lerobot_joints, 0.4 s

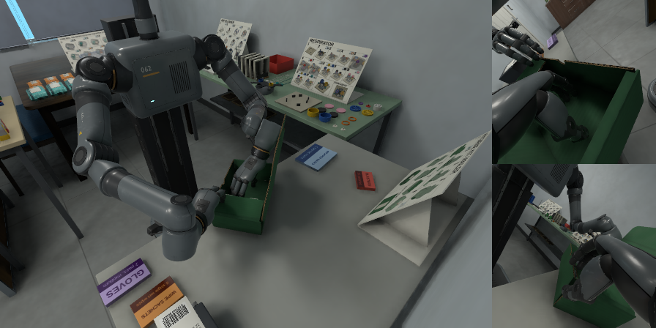R joints 48 32 -29 58 116 -109 -88, 529 -128 884, -34 39 -85, -45 73 52, 42, tips 17 18 123, 26 76 125, 6 76 124, -15 77 121. L joints 22 30 -33 109 61 -77 -37, 491 43 818, 0 0 -100, -10 99 0, 62, tips 17 -8 124, 27 -87 125, 6 -86 124, -16 -89 121. Torso joints 638. Base. Camera 1012 -361 1458, -62 48 -62, 64 77 -4
{"right_j1.pos": 48.5, "right_j2.pos": 32.3, "right_j3.pos": -28.7, "right_j4.pos": 58.5, "right_j5.pos": 116.2, "right_j6.pos": -109.0, "right_j7.pos": -88.5, "right_grip.pos": 43, "right_thumb_x.pos": 16.9, "right_thumb_y.pos": 18.2, "right_thumb_z.pos": 123.1, "right_index_x.pos": 26.2, "right_index_y.pos": 76.1, "right_index_z.pos": 124.9, "right_middle_x.pos": 5.6, "right_middle_y.pos": 76.3, "right_middle_z.pos": 124.2, "right_ring_x.pos": -15.2, "right_ring_y.pos": 76.6, "right_ring_z.pos": 121.1, "left_j1.pos": 22.4, "left_j2.pos": 29.9, "left_j3.pos": -33.1, "left_j4.pos": 108.9, "left_j5.pos": 61.1, "left_j6.pos": -77.4, "left_j7.pos": -36.5, "left_grip.pos": 64, "left_thumb_x.pos": 16.6, "left_thumb_y.pos": -8.5, "left_thumb_z.pos": 123.5, "left_index_x.pos": 27.2, "left_index_y.pos": -87.2, "left_index_z.pos": 124.6, "left_middle_x.pos": 5.6, "left_middle_y.pos": -86.4, "left_middle_z.pos": 123.9, "left_ring_x.pos": -16.4, "left_ring_y.pos": -88.8, "left_ring_z.pos": 120.7, "t1.pos": 638.3, "forward.pos": 0.0, "left.pos": 0.0, "turn_left.pos": 0.0}

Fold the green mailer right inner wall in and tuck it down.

{"right_j1.pos": 51.7, "right_j2.pos": 30.2, "right_j3.pos": -30.7, "right_j4.pos": 54.8, "right_j5.pos": 113.6, "right_j6.pos": -109.1, "right_j7.pos": -86.5, "right_grip.pos": 44, "right_thumb_x.pos": 16.7, "right_thumb_y.pos": 17.2, "right_thumb_z.pos": 123.4, "right_index_x.pos": 25.9, "right_index_y.pos": 76.1, "right_index_z.pos": 124.8, "right_middle_x.pos": 5.6, "right_middle_y.pos": 75.5, "right_middle_z.pos": 124.6, "right_ring_x.pos": -15.6, "right_ring_y.pos": 77.1, "right_ring_z.pos": 121.2, "left_j1.pos": 22.0, "left_j2.pos": 29.8, "left_j3.pos": -33.5, "left_j4.pos": 107.6, "left_j5.pos": 61.0, "left_j6.pos": -76.6, "left_j7.pos": -37.5, "left_grip.pos": 68, "left_thumb_x.pos": 16.6, "left_thumb_y.pos": -6.6, "left_thumb_z.pos": 123.5, "left_index_x.pos": 27.3, "left_index_y.pos": -88.3, "left_index_z.pos": 124.6, "left_middle_x.pos": 5.6, "left_middle_y.pos": -87.7, "left_middle_z.pos": 124.1, "left_ring_x.pos": -16.0, "left_ring_y.pos": -88.7, "left_ring_z.pos": 120.7, "t1.pos": 637.5, "forward.pos": 0.0, "left.pos": 0.0, "turn_left.pos": 0.0}
